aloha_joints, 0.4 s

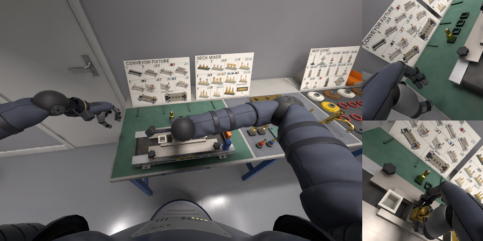R joints 80 19 -97 120 38 -89 97, 443 25 118, 2 2 -100, 99 13 2, 30, tips 15 24 124, 24 69 126, 7 69 126, -10 41 56, -22 41 51. L joints 93 82 -98 121 76 -49 19, 476 310 174, 0 -1 -100, -91 42 0, 30, tips 15 -24 124, 24 -69 126, 6 -69 126, -10 -40 66, -21 -39 59. Torso joints 699. Base. Head 0 50. Camera 127 0 603, 64 0 -77, 0 -100 0
[1.617, 1.431, -1.712, 2.115, 1.335, -0.859, 0.331, 0.31, 0.015, -0.024, 0.124, 0.024, -0.069, 0.126, 0.006, -0.069, 0.126, -0.010, -0.040, 0.066, -0.021, -0.039, 0.059, 1.395, 0.326, -1.696, 2.091, 0.672, -1.556, 1.691, 0.32, 0.015, 0.024, 0.124, 0.024, 0.069, 0.126, 0.007, 0.069, 0.126, -0.010, 0.041, 0.056, -0.022, 0.041, 0.051, 0.699, 0.000, 0.000, 0.000, 0.000, 0.874]

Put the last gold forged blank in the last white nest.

[1.618, 1.431, -1.712, 2.114, 1.336, -0.860, 0.331, 0.32, 0.015, -0.024, 0.124, 0.024, -0.069, 0.126, 0.006, -0.069, 0.126, -0.010, -0.040, 0.066, -0.022, -0.039, 0.059, 1.500, 0.327, -1.579, 2.095, 0.832, -1.608, 1.629, 0.39, 0.015, 0.021, 0.124, 0.024, 0.073, 0.126, 0.007, 0.073, 0.126, -0.010, 0.041, 0.065, -0.021, 0.040, 0.056, 0.698, 0.000, 0.000, 0.000, -0.001, 0.874]
